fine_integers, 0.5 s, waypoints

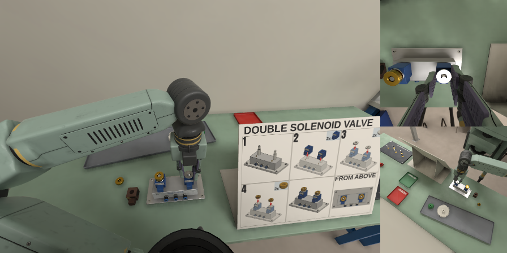R 472 9 100, 0 0 -100, 10 -99 0, 26. Base. Camera 241 1 475, 77 1 -64, 1 -100 0
47187,851,10012,31373,1619,34,2608,0,0,0

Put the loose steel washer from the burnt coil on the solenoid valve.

47192,856,9518,31363,1616,38,4025,5,-8,0
